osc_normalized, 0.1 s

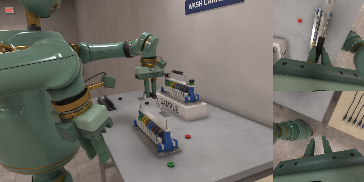R 329 -317 202, 14 27 -95, 88 -48 0, 26. L 430 145 201, 0 -1 -100, -91 -42 0, 17. Base. Camera 466 -705 434, -11 96 -24, 99 9 -8

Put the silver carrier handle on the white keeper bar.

[0.000, 0.000, 0.000, 0.000, 0.000, 0.000, 0.53, -0.003, 0.000, -0.031, 0.009, 0.004, 0.000, 0.84, 0.000, 0.000, 0.000]
